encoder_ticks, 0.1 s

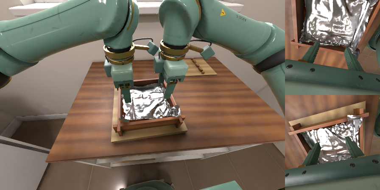R joints 113 36 -71 117 -129 136 125, 470 -132 129, 0 0 -100, -100 3 0, 66. L joints 117 12 -77 102 146 -129 46, 474 0 130, 0 0 -100, -100 3 0, 66. Torso joints 131. Base. Head -10 50. Camera 246 -13 374, 63 -11 -77, -17 -99 0
3335,2453,1235,3383,578,3595,3468,66,3381,2188,1173,3205,3710,581,2569,66,131,0,0,2048,1935,2617

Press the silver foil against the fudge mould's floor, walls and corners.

3255,2449,1237,3420,523,3572,3503,66,3304,2186,1171,3242,3634,588,2587,66,130,0,0,2048,1937,2617
